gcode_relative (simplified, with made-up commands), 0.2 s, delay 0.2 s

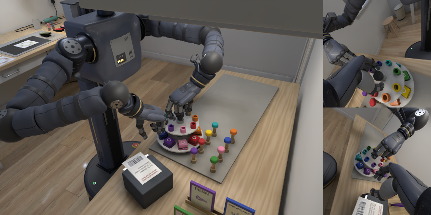R 444 -246 948, 0 0 -100, 37 93 0, 32, tips 15 23 124, 24 70 125, 7 71 125, -10 40 66, -21 39 59. L 459 -91 934, 0 0 -100, 60 80 0, 41, tips 14 -19 124, 23 -75 126, 6 -74 126, -10 -41 65, -22 -40 59. Base. Camera 838 -717 1479, -49 66 -58, 82 57 -4

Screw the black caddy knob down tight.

T1 G91 G1 X0.0 Y0.0 Z0.0 A0.0 B0.0 C0.0 S32.3
T2 G91 G1 X-0.1 Y0.0 Z0.3 A0.1 B0.1 C15.5 S41.2
